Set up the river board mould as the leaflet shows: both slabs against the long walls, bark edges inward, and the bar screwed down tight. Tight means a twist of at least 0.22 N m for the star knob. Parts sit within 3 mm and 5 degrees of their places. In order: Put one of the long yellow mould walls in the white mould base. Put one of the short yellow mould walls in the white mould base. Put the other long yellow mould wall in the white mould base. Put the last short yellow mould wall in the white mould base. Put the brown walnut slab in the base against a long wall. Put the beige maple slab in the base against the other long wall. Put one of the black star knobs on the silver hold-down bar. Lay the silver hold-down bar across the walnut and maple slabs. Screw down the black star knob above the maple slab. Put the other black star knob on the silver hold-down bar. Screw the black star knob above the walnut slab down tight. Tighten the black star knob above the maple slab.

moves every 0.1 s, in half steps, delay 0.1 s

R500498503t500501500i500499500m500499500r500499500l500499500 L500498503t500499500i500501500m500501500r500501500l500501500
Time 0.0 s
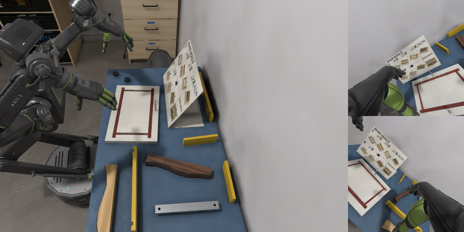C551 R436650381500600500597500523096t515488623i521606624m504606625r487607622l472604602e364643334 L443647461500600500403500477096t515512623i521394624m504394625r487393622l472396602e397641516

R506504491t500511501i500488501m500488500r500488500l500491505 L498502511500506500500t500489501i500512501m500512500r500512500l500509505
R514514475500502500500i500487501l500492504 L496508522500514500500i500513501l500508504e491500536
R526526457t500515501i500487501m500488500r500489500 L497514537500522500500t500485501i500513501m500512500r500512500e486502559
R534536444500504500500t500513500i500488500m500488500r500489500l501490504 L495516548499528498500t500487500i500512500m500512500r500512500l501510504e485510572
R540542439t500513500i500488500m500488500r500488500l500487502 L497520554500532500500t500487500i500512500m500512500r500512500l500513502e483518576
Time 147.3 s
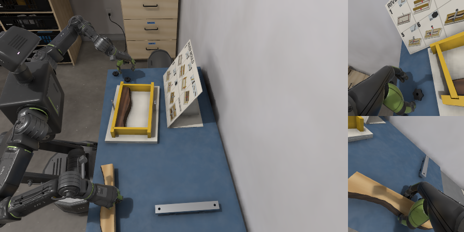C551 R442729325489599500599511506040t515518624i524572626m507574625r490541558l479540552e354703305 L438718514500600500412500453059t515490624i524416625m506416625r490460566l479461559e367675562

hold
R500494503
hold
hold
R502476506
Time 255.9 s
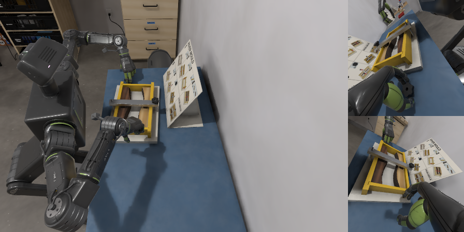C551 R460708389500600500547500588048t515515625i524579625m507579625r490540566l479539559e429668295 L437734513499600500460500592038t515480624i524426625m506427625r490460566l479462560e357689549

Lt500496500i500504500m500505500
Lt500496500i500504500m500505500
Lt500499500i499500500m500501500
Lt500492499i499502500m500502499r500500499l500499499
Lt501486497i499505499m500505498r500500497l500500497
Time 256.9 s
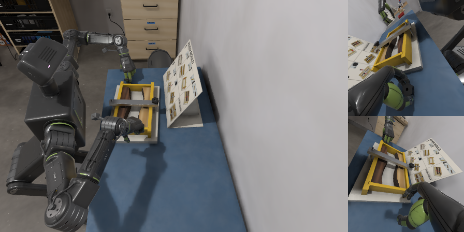C551 R460708389500600500547500588048t515515625i524579625m507579625r490540566l479539559e429668295 L436733514499600500460500592030t515475624i523430625m506431625r490460562l480461555e357689549

L500438497r500500497l500500498
L500426497
L501422494500502500500i500508498r500499497l500499498
L501426487
L497440468500504500500
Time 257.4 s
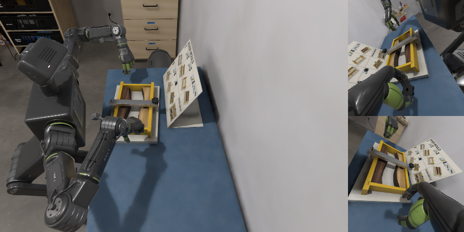C551 R460708389500600500547500588048t515515625i524579625m507579625r490540566l479539559e429668295 L437715512500600500461500592030t515476624i524431625m506431625r491459558l479460552e360687549

L492456447500508500500
L487464433500508500500r499499499l500499499e517482500
L484470430500506500500
L485474427500506500500
L485480424498504501500
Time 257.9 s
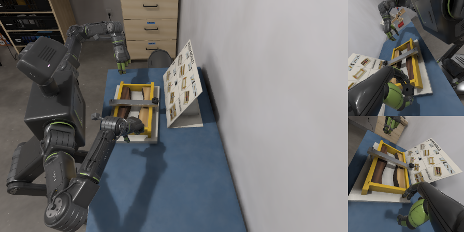C551 R461708389500600500547500588048t515515625i524579625m507579625r490540566l479539559e429668295 L433704497500600501467500594030t515476624i524431625m506431625r490458556l479459551e365683549

L485484424498506501500e525476497
L486490426498506501500
L489496427499504498500
L493500424499504498500
L494502423498504501500
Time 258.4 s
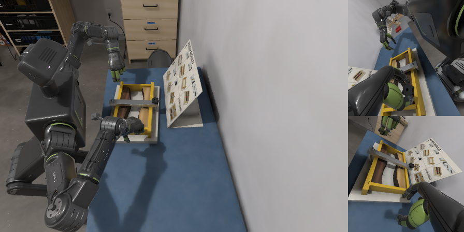C551 R460707389500600500547500588048t515515625i524579625m507579625r490540566l479539559e429669295 L430702474500600500472500596029t515476624i524431625m506431625r490458556l478459551e376675548

L497502424498504501500
L497502424499504498500
L495500425499504498500
L493502431500504500500e553460477
L494506440500504500500
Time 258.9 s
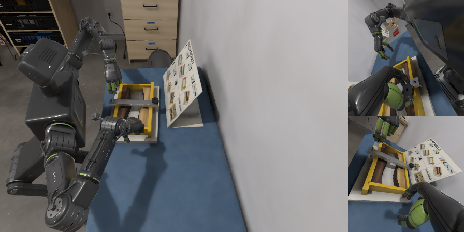C551 R461708389500600500547500588048t515515625i524579625m507579625r490540566l479539559e429668295 L428702453500600501475499597029t515476624i524431625m506431625r490458556l478459551e391665543

L496512464497504500500
L497518485
L496512498
hold
hold
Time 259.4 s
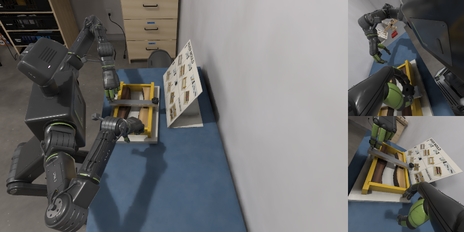C551 R461708389500600500547500588048t515515625i524579625m507579625r490540566l479539559e429668295 L428705448500600500477500597029t515476624i524431625m506431625r490458556l478459551e396664541

hold
L500504500
L498508501
L498508501
L498506501
L498508501
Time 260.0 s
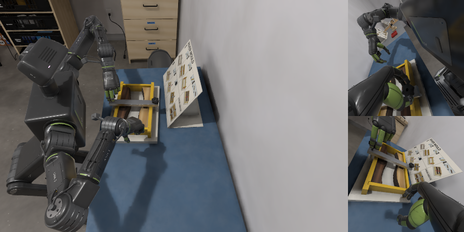C551 R461708389500600500547500588048t515515625i524579625m507579625r490540566l479539559e429668295 L427707448500600500477500597029t515476624i524431625m506431625r490458556l478459551e396664541

L500508500
hold
hold
hold
hold
L498500501
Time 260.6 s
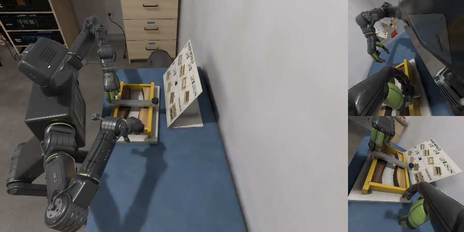C551 R461708389500600500547500588048t515515625i524579625m507579625r490540566l479539559e429668295 L427709448500600500477500597029t515476624i524431625m506431625r490458556l478459551e396665541

hold
L500500503
hold
hold
L498502501
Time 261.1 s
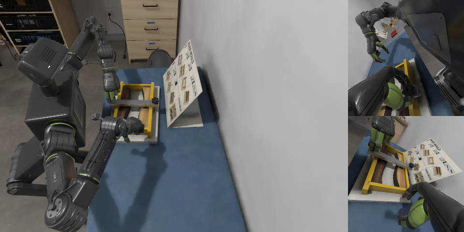C551 R461708389500600500547500588048t515515625i524579625m507579625r490540566l479539559e429668295 L427709448500600500477500597029t515476624i524431625m506431625r490458556l478459551e396665542

L498506501
L500508503
L498508501
Li498510498r500499499
hold
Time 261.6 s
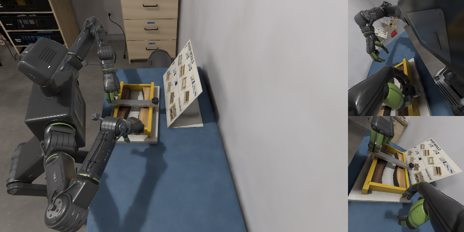C551 R461708389500600500547500588048t515515625i524579625m507579625r490540566l479539559e429668295 L427710448500600499477501597029t515475624i524431625m506431625r490458556l478459551e396666542

hold
L500504503500526500500e515504497
L500504503502556499500
L500504503503578500500
L500504503501594502500e576522468
L500504503501602502500
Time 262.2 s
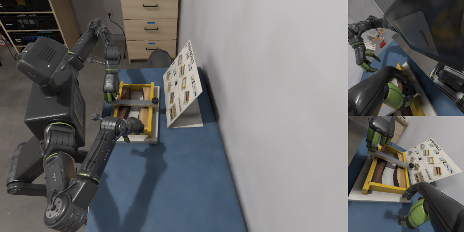C551 R460708389500600500547500588048t515515625i524579625m507579625r490540566l479539559e429668295 L427710448500600500521500598029t515475624i523430626m506431625r490457556l478459551e407669538

L500504503500604500500e588516444
L500502503500604500500
L498502501500604500500e580508430
L498504501501604502500
L497502502501604502500e566504423
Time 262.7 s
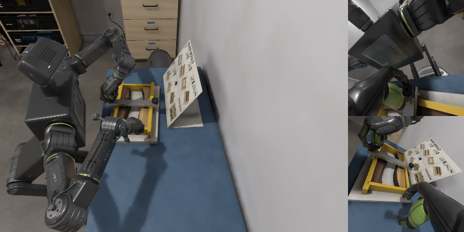C551 R461708389500600500547500588048t515515625i524579625m507579625r490540566l479539559e429668295 L427710448500600499589500546029t515475624i523431626m506431625r490457556l478459551e425672525

L497502502502604499500
L497502502502604499500e541474427
L498502501500604500500e518432433
L498502501500604500500e499408437
L497502502502602499500e484404440
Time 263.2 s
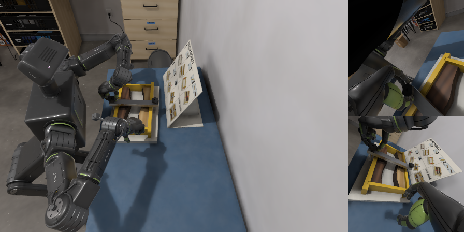C551 R461708389500600500547500588048t515515625i524579625m507579625r490540566l479539559e429668295 L427710448500600499588500452029t515476625i523431625m506432625r490457556l478459551e438666505

L497502502502598499500e480418448
L497502502501582502500e484446464
L497502502501560502500t499482495i500509498m500507498
L497502502500532500500
L497502502500512500500
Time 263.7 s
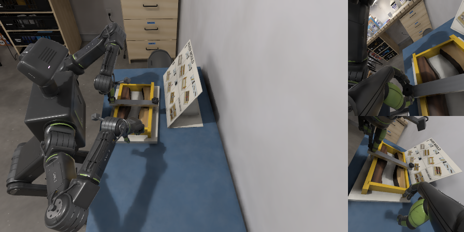C551 R461708389500600500547500588048t515515625i524579625m507579625r490540566l479539559e429668295 L427710448500600500525500403029t516476625i523431625m506432625r490457556l478459551e434649494

hold
L497502502
Lt499486497i499506498m500505498
Lt500495499i500502499m500502499
Lt500501500i500499500m500499500
Lt500503500i500497500m500497500
Lt500505500i500495500m500495500
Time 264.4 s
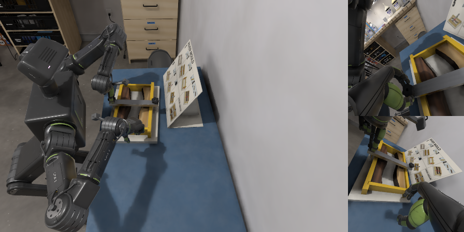C551 R461708389500600500547500588048t515515625i524579625m507579625r490540566l479539559e429668295 L427711448500600500522500403033t516479625i524430625m506431625r490457556l478459551e434649494

Lt499508500i500491500m500491500r500500503l500500503
Li500493500r500501503l500501503
Lt499503500i500496500r500502507l501502506
Lm500499500r500501503l500501504
Lt500499500l500500503
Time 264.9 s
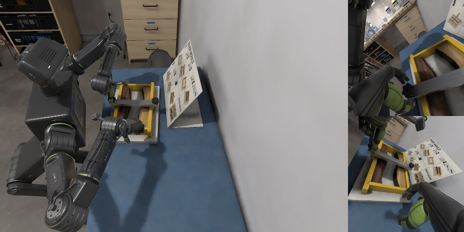C551 R461708389500600500547500588048t515515625i524579625m507579625r490540566l479539559e429668295 L427711448500600500522500403049t515485625i524422625m506422625r490459561l479460555e434649494

Lr500500502l500500502
Lr500500503
Lr500500502
Lr500500502l500500501
hold
L498500501500496500500
L498500501500474500500r500501501l501501501e493492505
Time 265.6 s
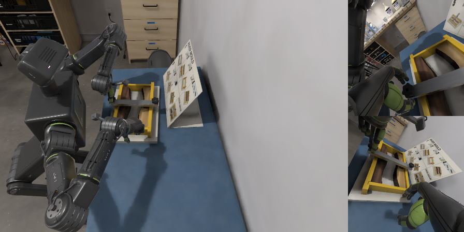C551 R461708389500600500547500588048t515515625i524579625m507579625r490540566l479539559e429668295 L427711448500600500522500403048t515485625i524422625m506422625r490459565l478460559e434649494

L498500501500448500500
L500498503499424498500e488494521
L500498503497406500500e483494532
L500498503498400501500
L500498503500400500500e472498547
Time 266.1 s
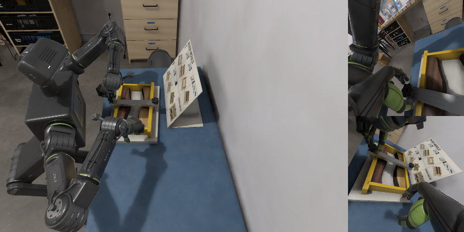C551 R461708389500600500547500588048t515515625i524579625m507579625r490540566l479539559e429668295 L427711448500600500571500429048t515485625i524422625m506422625r490460566l479461560e432647499

L498498501500400500500e464494553
L498498501500400500500
L497498502498400501500e465532579
L497498502497400500500e464560590
L498500504499400498500
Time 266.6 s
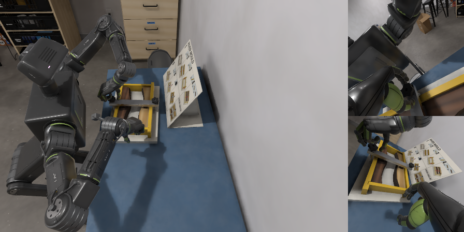C551 R461708389500600500547500588048t515515625i524579625m507579625r490540566l479539559e429668295 L427711448500600500596500528048t515485625i524422625m506422625r490460566l479461560e421654520

L498498504500398500500e435530574
L498498501500398500500
L497498500500400500500
L498498501500400500500e410484540
L498498501500402500500
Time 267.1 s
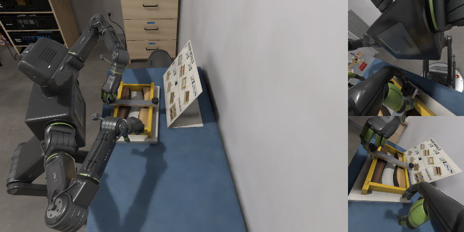C551 R461708389500600500547500588048t515515625i524579625m507579625r490540566l479539559e429668295 L427711448500600501532499595048t515485625i524422625m506422625r490460566l479461560e400656536

L498498501497420500500e428474512
L498498501497444500500
L500498500500470500500
hold
L500500500
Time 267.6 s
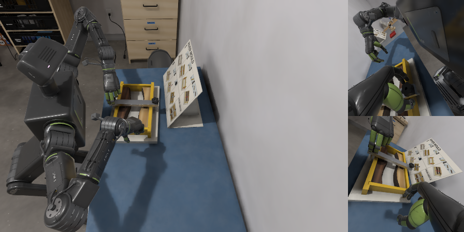C551 R460708389500600500547500588048t515515625i524579625m507579625r490540566l479539559e429668295 L427711448500600500478500598048t515485625i524422625m506422625r490460566l479461560e388651538

hold
Lt500495500i500505500m500505500
hold
Lt500495500i500505500
Lt500495500i500505500m500505500
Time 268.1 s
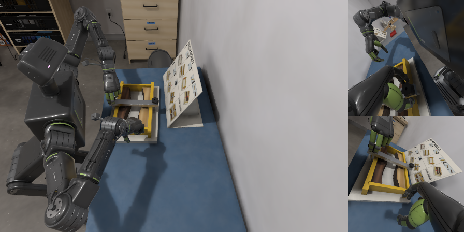C551 R461708389500600500547500588048t515515625i524579625m507579625r490540566l479539559e429668295 L427711448500600500478500597039t515480625i524426625m506427625r490460566l479461560e389651537

Lt500496500i500505500
Lt500495500i500499500m501500500
Lt500495500m500499500
Lt500495500
Lt500499500i500501500m500501500
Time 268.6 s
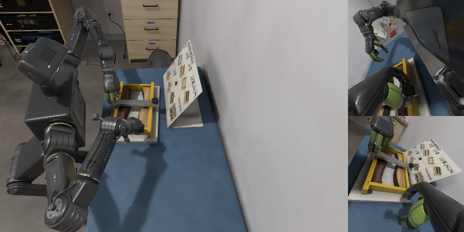C551 R461708389500600500547500588048t515515625i524579625m507579625r490540566l479539559e429668295 L427711448500600500478500597033t515475625i524426625m507427625r490460566l479461560e389651537

Lt500494498i499505499m500505498r500500499l500499499
Lt501488497i499509499m500509498r500500497l500500497
Lt501484495i499510498m499510497
Lr500500497l501500497
L500498503500504500500t501483495r500500497l501499497
L500498503500524500500
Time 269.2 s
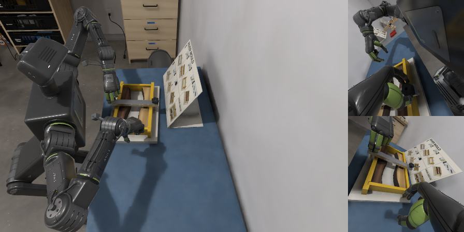C551 R461708389500600500547500588048t515515625i524579625m507579625r490540566l479539559e429668295 L427711448500600500479500598030t515473624i524428625m506429625r490460562l479461556e389651538

L501498502500550500500t501484496r500500497l500500498
L501498502500576500500r500499497l500500498e565524488
L500500500500594500500t500489497i499506499m501506498l500500498
L500498500500602500500i499507499m501507498r500499498l500499498e591518462
L498498501500602500500t500488497r500499498
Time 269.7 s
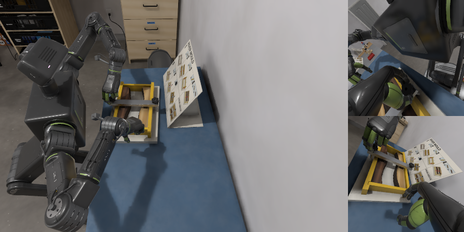C551 R461708389500600500547500588048t515515625i524579625m507579625r490540566l479539559e429668295 L427711448500600500541500591030t515473624i524428625m506429625r490459558l479460553e402657535

L497500500500602500500t500489497i499506499m500506498l500499499e585508444
L498498501500602500500r499499499l500499499
L497498502500602500500t501486497r499499499e572502432
L496500501502600499500t501484496i500507499m500507498l500499499
L496500501502600499500t501482495r500499499e555500429
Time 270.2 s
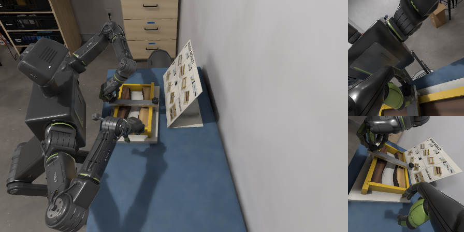C551 R461708389500600500547500588048t515515625i524579625m507579625r490540566l479539559e429668295 L427711448500600499600500508030t515475624i523429625m506430625r490458556l478459551e428660516

L494498502502602499500
L495498503502602499500e537494434
L497500502502602499500t500482495r500499500e513458436
L495500503502602499500e500442441
L495500503502598499500e493450453
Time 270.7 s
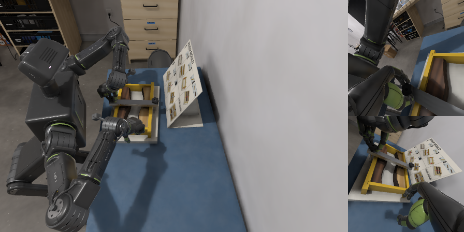C551 R461708389500600500547500588048t515515625i524579625m507579625r490540566l479539559e429668295 L428711448500600499570500429029t516475624i524430625m506431625r490457556l478458551e435657501

L495500503502580499500e497472468
L495500503500556500500e494480482
L496500505500530500500
hold
hold
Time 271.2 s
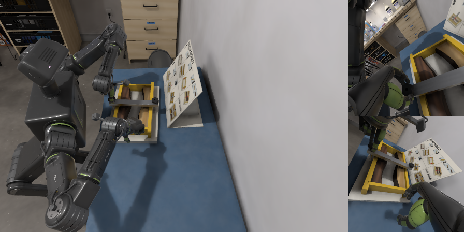C551 R461708389500600500547500588048t515515625i524579625m507579625r490540566l479539559e429668295 L428711448499600500522500403030t516475624i524430625m507431625r490457556l478458551e434649494

Lt498487497i499505499m500504499
Lt499495499i500502500m500501500
Lt500501500i500499500m500499500
Lt500503500i500497500m500497500
Lt500504500i500494500m500495500
Lt499508500i500493500m500493500r500502504l500502504
Lt498508500i500495500r500501503l500501503
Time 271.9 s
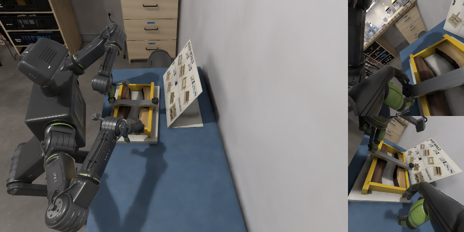C551 R461708389500600500547500588048t515515625i524579625m507579625r490540566l479539559e429668295 L427711448499600500523500403041t517480625i524424626m507426625r490457556l478459551e434649494

L498500501499500498500t498505500r500502507l501502506
Lt499501500i499500500r500500504
Lr500500504l500500503
Lr500500502l500500502
L500498503r500500502l500500502
hold
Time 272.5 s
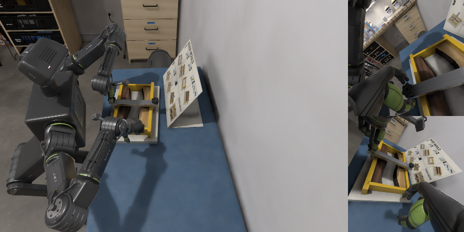C551 R461708389500600500547500588048t515515625i524579625m507579625r490540566l479539559e429668295 L427711448500600500523500403047t515485625i523422626m507423625r490459564l478460558e434649494

Lr500501501
Lr500501501
L498498501500496500500
L498498501500474500500r500500501
L498500501500448500500r500500501e493492507
L500500503500424500500l500501501
L500498503500408500500e482494530
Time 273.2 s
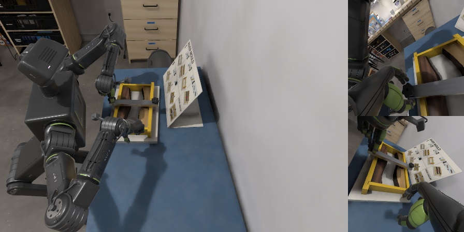C551 R461708389500600500547500588048t515515625i524579625m507579625r490540566l479539559e429668295 L427711448500600500549500413047t515485625i523422626m507423625r490460566l479460559e433648496

L500498503500400500500
L498498501500400500500e472496547
L498498501498400501500e465494554
L498498501499400498500
L497500502499400498500e464534580
